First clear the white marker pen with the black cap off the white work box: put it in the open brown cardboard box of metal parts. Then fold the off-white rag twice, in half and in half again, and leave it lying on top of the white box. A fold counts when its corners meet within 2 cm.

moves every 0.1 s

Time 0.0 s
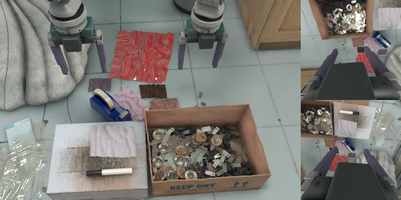C557 R458642361500600500400500493080e406590380 L528658377500600500400500493080e546603430

hold
R489503500 L494505494498496502500
R472507501 L486512485495490505500
R457511501 L479518477493485508500
R452512501 L476520474492483509500
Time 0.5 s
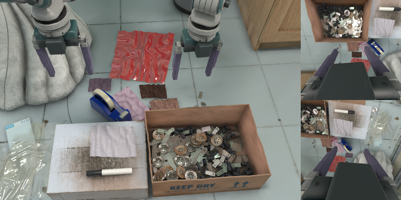C557 R447645361500600499400500493080e396592378 L522662371493600493402492479080e545606428

R452512501 L476519474492482509500
R454511502 L478519475492483509500
R455512502 L479518475492483509500
R454512501 L479519475492483509500
R453512501 L478518474491483509500
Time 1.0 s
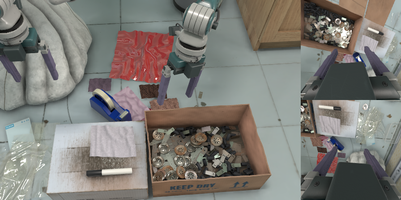C557 R424651361501600499400501493080e374597380 L512672359483596477415474454080e540614425

R452512501e460503516 L478519474491483509500
R464509502e471500513 L479519474492482509500
R481505501 L479519475492482509500
L480518474492483509500
L481517474491483508500
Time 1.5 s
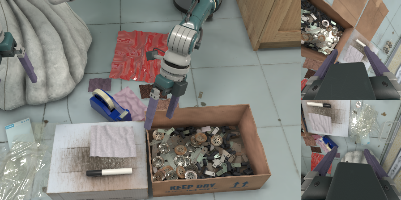C557 R412654362500600500400500493080e362597385 L501681346478588459437455437080e534624423

L481518474491483508500
L479518475492483509500
L479518475492483509500
L480518474492482509500
L481518474492482508500
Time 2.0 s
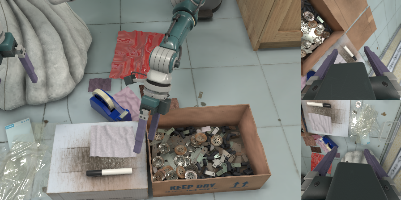C557 R412654362500600500400500493080e362597385 L491690333481578441465438430080e522634421

L481518474492482508500
L481518475491483508500
L481518475491483509500
L482517475492482509500
L483517474492482508500
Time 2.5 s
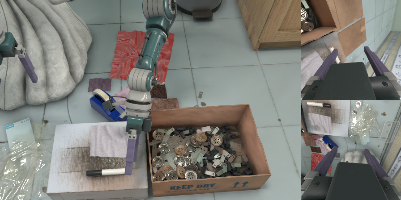C557 R413654362500600500400500493080e362597385 L482699321489567427496426433080e503641417

L485514481494487506500
L491507491497494503500
L498502498
R502500501
hold
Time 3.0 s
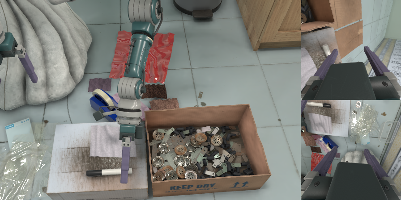C557 R413654362500600500400500493080e362597385 L479701317493564423504423436080e492640413

hold
hold
R499500499
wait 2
R500500500
hold
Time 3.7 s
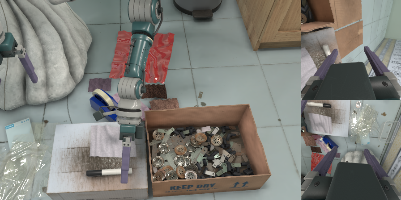C557 R413654361500600500400500493080e362597385 L479701317493564423504423436080e492640413

hold
L500509501497500500500
L500518502495500500500
L499519501
L496513500
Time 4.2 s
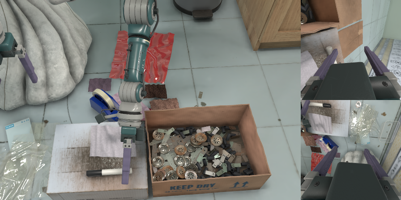C557 R412654362500600500400500493080e362597385 L479707317493560420504421439080e489639410

L495508500507500501500
L494507503515500501500
L496507508519499500500
L496506513519499500469
L496498512513500500500
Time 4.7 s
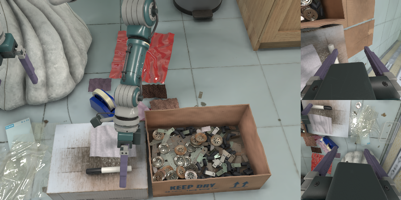C557 R413654361500600500400500493080e362597385 L478709319493577437505437423080e489634405

L496491510507500500460e513505506
L497490511505499499460e513508509
L499495516507498498465e509508511
L501502522509498497500
L501507527511497496500
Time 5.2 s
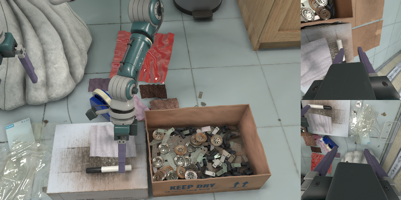C557 R413654361500600500400500493080e362597385 L477707327497584447505447416036e493638409

L499511530512497495500
L498510529511497496500
L499507520507498497500
hold
hold
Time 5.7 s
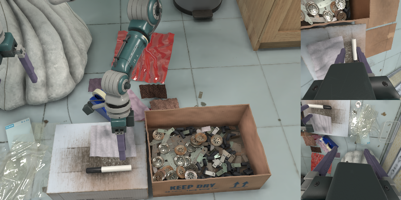C557 R412654362500600500400500493080e362597385 L476711337503590457506457410032e493640412

hold
hold
L499501500
R500502500 L500502500
R500503500 L500503500
hold
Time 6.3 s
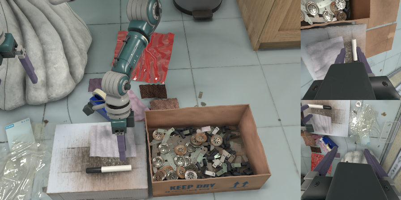C557 R412654361500600500400500493080e362598385 L476711337503590458506457410032e492640412

hold
hold
L502504492496500501500
L503508484492500502500e499500495
L504511482492501502500
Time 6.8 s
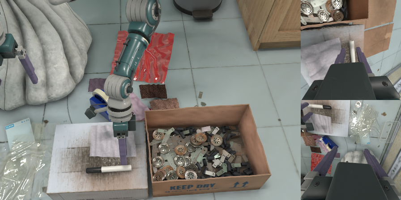C557 R412655361500600500400500493080e362598385 L477714333502588452507452413032e492639411

L502511486494501502500
L501512490
L500511493
L499506496
hold
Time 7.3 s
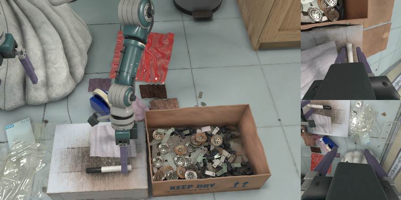C557 R412655361500600500400500493080e362598385 L477718329500586449507449414032e487635405

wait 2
L501502501500500500497
hold
L501503501
L501504501
L501503500500500500497
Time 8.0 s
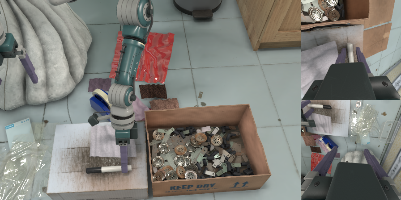C557 R413655362500600500400500493080e362598385 L477719330500586449507449414026e487634404

hold
L501502499500500500497
hold
L501501497499500499497
hold
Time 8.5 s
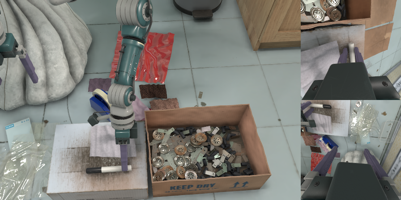C557 R412655362500600500400500493080e362598385 L477719330501587450507450414020e486634404

R500499497 L501500496498500500497
hold
L501501498499500500497
hold
L500500501500500500497
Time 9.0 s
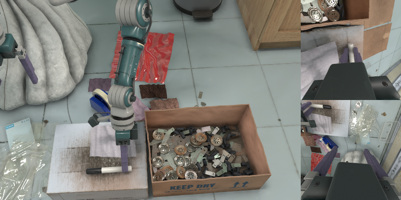C557 R413654361500600500400500493080e362598385 L477719329501586448507448415015e486634404

hold
L500500503502500500500
L499500506504500500500
L499501508505500501500
L499501509506500501500
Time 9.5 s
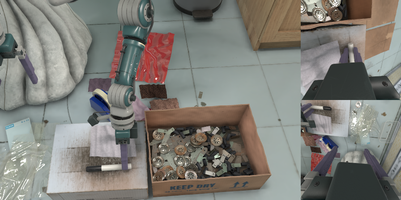C557 R412654361500600500400500493080e362598385 L477719331500588453507453412015e487635405

L499502508505500501500
L499503506503500500500
L500504504
hold
hold
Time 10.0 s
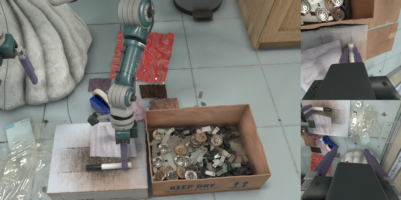C557 R413654361500600500400500493080e362598385 L477719332500589455507455411015e487635405

hold
L500498503
L499493503
L500492502
L500495501
hold
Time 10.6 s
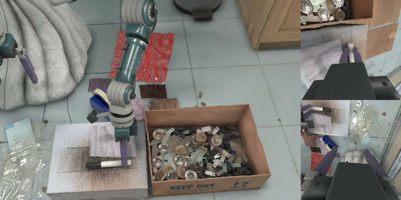C557 R412655362500600500400500493080e362598385 L477717333500590456507456410015e489637407

hold
hold
hold
L504486502501502498500
L511471504501505496500
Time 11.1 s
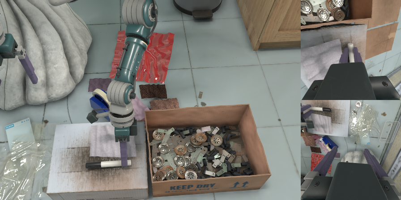C557 R412654361500600500400500493080e362598385 L477715333500590456506457410015e490638408

L525466511501509493500
L537472518501511490500
L546483524501512489500e543504525
L549492527501511490500e544499526
L552498529502511491500
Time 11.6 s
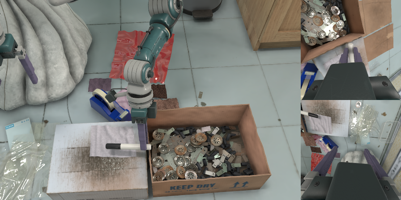C557 R412654361500600500400500493080e362598385 L495704342506590457485458410015e509641419

L552500529502511491500
L552500529501511491500
L550501528501510491500
L547511523501510491500
L540524516501509491500
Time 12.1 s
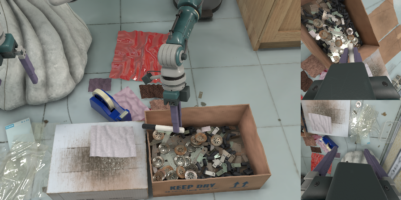C557 R413655361500600500400500493080e362598385 L519705355512590457463464414015e526636433

L527540506501507493500
L513548496501505495500
L504547490
L501540489500502498500
L502531489
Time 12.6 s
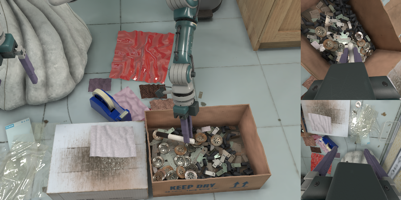C557 R412654361500600500400500493080e362598385 L527725355516589457453468417015e518639426

L502524491
L502513494
hold
hold
hold
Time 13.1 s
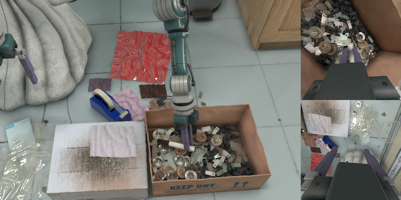C557 R412654361500600500400500493080e362598385 L528731352516589457453468418015e510639417

hold
hold
hold
hold
L499502501500500500493
L500504502500500500519
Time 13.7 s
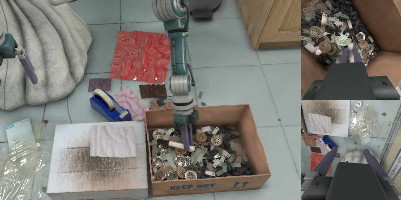C557 R412655361500600500400500493080e362598385 L528732353516589457453469418015e510639417

hold
hold
hold
hold
L500500500
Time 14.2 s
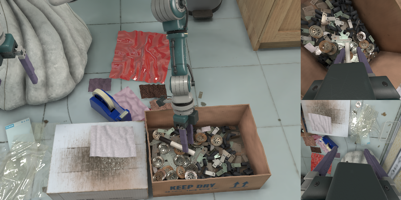C557 R412655361500600500400500493080e362598385 L528732353516589457453468418034e509639416

hold
L499499501
L499496501
L499488504
L499480506501502500500
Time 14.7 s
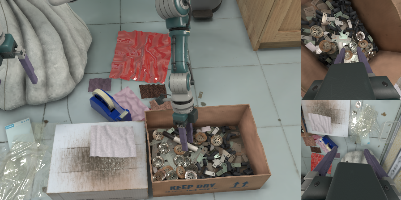C557 R412654361500600500400500493080e362598385 L527730353516589457453469418034e512640420

L498474508501503500500e530496526
L498471508501503500500
L496464510501504500500
L492457511502506499506
L482461509504511499500
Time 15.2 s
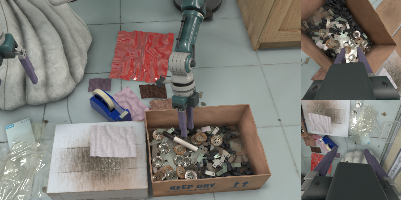C557 R413655361500600500400500493080e362598385 L525712358514590458446471421034e526636432

L471472505506515498513
L464486500507518498500
L461495496508519498509
L460500495508519498500
L461501495507519497506
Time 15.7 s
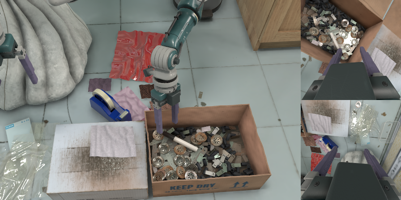C557 R412655361500600500400500493080e362598385 L508707358506594466424482438058e526634428

L462501496507519497500
L462501496507518498507
L462501496507518498500
L462500496507519498507
L462500496507519497500e478498475
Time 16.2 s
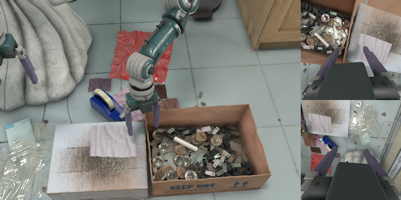C557 R412655361500600500400500493080e362598385 L489707356501597477407492464073e517636418

L462501496507518497504
L462502496507518497500
L462504497508518498500
L461507497508519498500
L463510496507518498500
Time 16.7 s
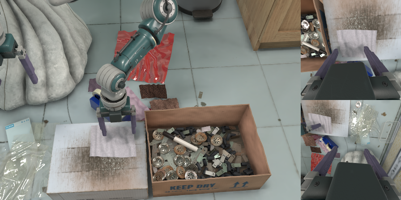C557 R413655361500600500400500493080e362598385 L470710354500599489400499494077e502634406

L475507497504512499500
L490503499
hold
hold
hold
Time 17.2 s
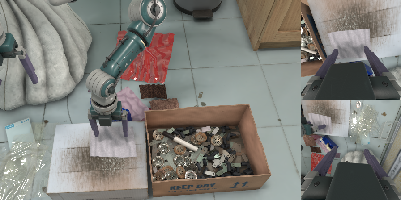C557 R413655361500600500400500493080e362598385 L466711353500600492400500501077e494633402

hold
hold
L498500500
L499500500
hold
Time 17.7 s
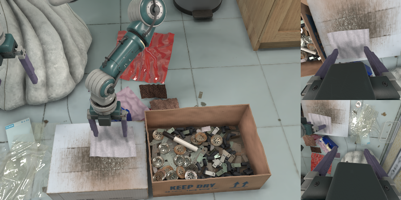C557 R413655361500600500400500493080e362598385 L466711353500600491400500501077e494633403

hold
hold
L500508500
L500517500
L500523500
L499522499501500500500
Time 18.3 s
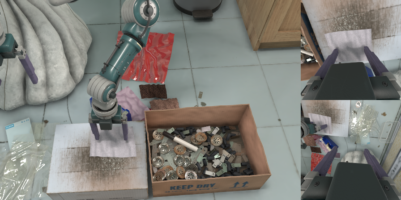C557 R413655361500600500400500493080e362598385 L466717353500600492400500501077e490633402

L499517499
L500511499
hold
hold
hold
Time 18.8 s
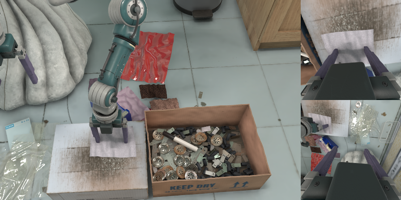C557 R412655361500600500400500493080e362598385 L466721353500600492400500501077e482630400

L500501500500500499490
L500501500500500500490
L500501500500500500490
L501501501
hold
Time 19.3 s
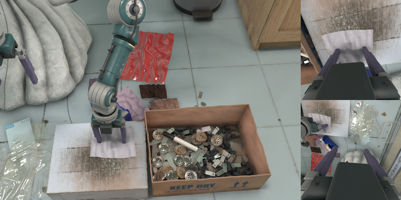C557 R412655361500600500400500493080e362598385 L466721353500600492400500501068e481630400

L501501501500500500490
L501501501500500500490
L500501501500500500490
L500501501500500500490
L500501501500500500490
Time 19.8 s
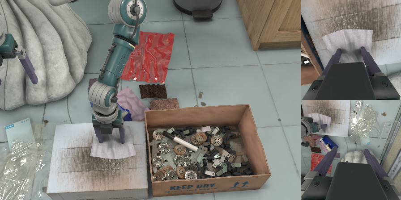C557 R413655361500600500400500493080e362598385 L466721353500600492400500501058e482630400

L500501501500500500490
L500501501500500500490
L500501501500500500490
L500501501500500500490
L500501501500500500490
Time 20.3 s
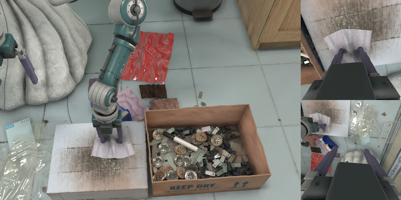C557 R413655361500600500400500493080e362598385 L466721352500600492400500501041e482630400

L500501501500500500490
L500501502500500500490
L501501502500500500490
L501501501500500500490
L500501501500500500490
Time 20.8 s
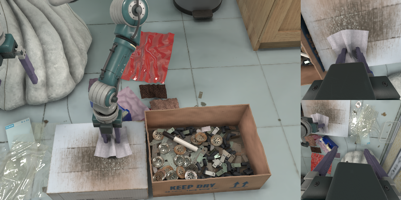C557 R413654361500600500400500493080e362598385 L466721353500600492400500501028e483631401

L499501501500500500490
L500501501500500500490
L500501501500500500491
L500501501500500500492
L500501501500500500495
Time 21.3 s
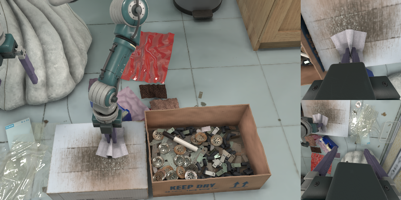C557 R413655361500600500400500493080e362598385 L466721353500600492400500501003e483631401

hold
hold
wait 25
L501494499497504496500
L501488498494509492500
L502484498491512490500
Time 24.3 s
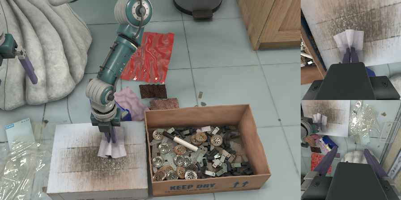C557 R412655361500600500400500493080e362598385 L466719352504599488400505506002e487633402

L503484497490513490500
L504486496490513490500
L504490494490513489500
L504493494490513489500
L504494493490513489500
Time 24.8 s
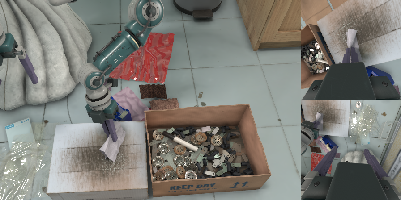C557 R412654361500600500400500493080e362598385 L468713350517594469407525525002e493635405

L504495493490513489500e505500501
L505495493490513489500
L505496493490513489500
L505497494490513489500
L504497494490514489500
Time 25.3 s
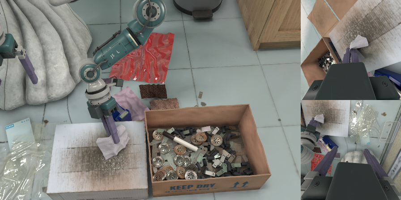C557 R413654361500600500400500493080e362598385 L470711347525583450421547539002e495636406

L505497493489514489500
L505497493489513489500
L504497493489513489500
L504497493490513489500
L504497493490513489500
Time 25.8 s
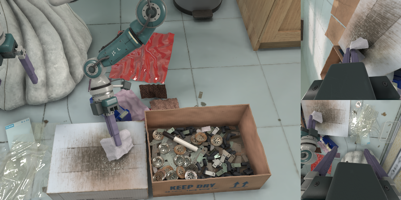C557 R412655361500600500400500493080e362598385 L472709343525567430441568544002e497638409

L503497494490513489500
L503496494490514489500
L503496494490514489500
L503496494490513489500
L503497494489513489500
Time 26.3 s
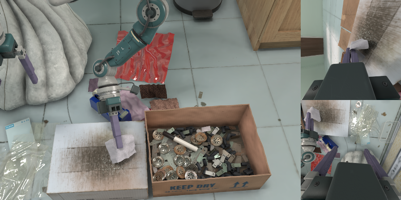C557 R413655361500600500400500493080e362598385 L474707340518550415466584542002e498639410

L502496495489513490500
L502496495490514489500
L502496495490513489500
L502497495490513489500
L501497495490513490500
